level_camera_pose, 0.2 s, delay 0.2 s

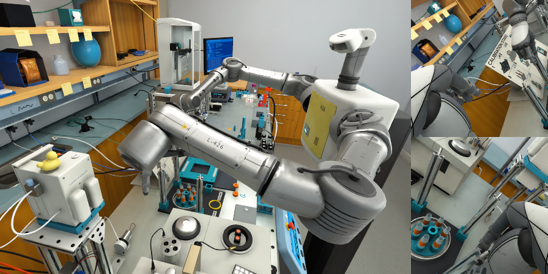R -122 533 861, 0 100 0, -29 0 -96, 5, tips 16 37 134, 17 67 135, 7 48 68, -11 47 60. L -167 380 505, -12 96 24, 44 26 -86, 104, tips 9 10 133, 25 -112 135, 6 -113 135, -11 -113 131. Base. Camera 731, 1 46 89, 100 -3 0
R469633465500600500471500404005t500500500i500500500m500500500r500500500 L458595376488596524544526414104t500500500i500500500m500500500r500500500 B500500500

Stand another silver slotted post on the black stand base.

R469633465500600500471500404011t500495500i500505500 L458595376488597523544526414104
